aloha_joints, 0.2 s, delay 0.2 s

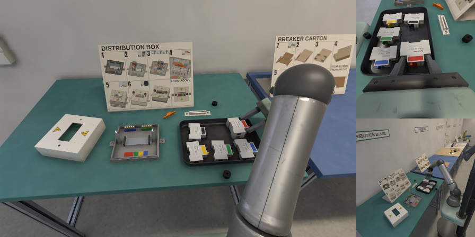R joints 25 39 -20 89 45 99 31, 484 -180 42, -3 79 -61, 100 4 0, 58. Torso joints 382. Base. Camera 14 144 547, 72 -5 -69, -8 -100 0
[0.431, 0.680, -0.348, 1.548, 0.786, 1.724, 0.545, 0.53, 0.382, 0.000, 0.000, 0.000]

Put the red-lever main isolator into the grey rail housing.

[0.427, 0.688, -0.345, 1.561, 0.789, 1.706, 0.534, 0.53, 0.382, 0.000, 0.000, 0.000]
